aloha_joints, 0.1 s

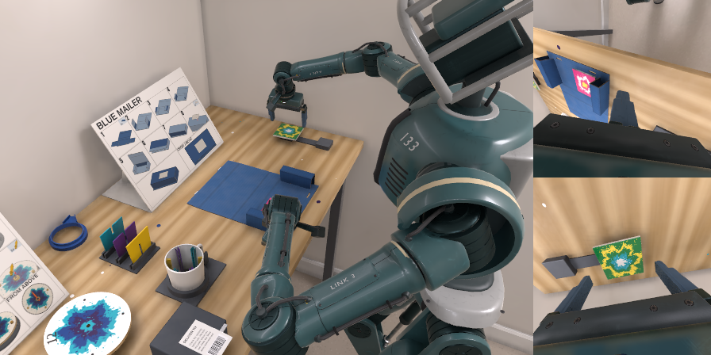R joints 74 69 -91 65 -104 75 -79, 450 -604 76, -5 -26 -96, 98 -18 0, 110. L joints 64 31 -90 116 58 -59 70, 366 -22 75, 13 -47 -87, 31 86 -41, 0. Torso joints 444. Base. Camera 225 749 869, 18 -77 -61, -98 -22 -1
[1.111, 0.545, -1.566, 2.024, 1.014, -1.037, 1.226, 0.00, 1.289, 1.205, -1.586, 1.143, -1.821, 1.317, -1.384, 1.00, 0.444, 0.000, 0.000, 0.000]

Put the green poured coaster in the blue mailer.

[1.111, 0.545, -1.566, 2.025, 1.014, -1.037, 1.226, 0.00, 1.235, 1.170, -1.593, 1.086, -1.811, 1.255, -1.391, 1.00, 0.444, 0.000, 0.000, 0.000]
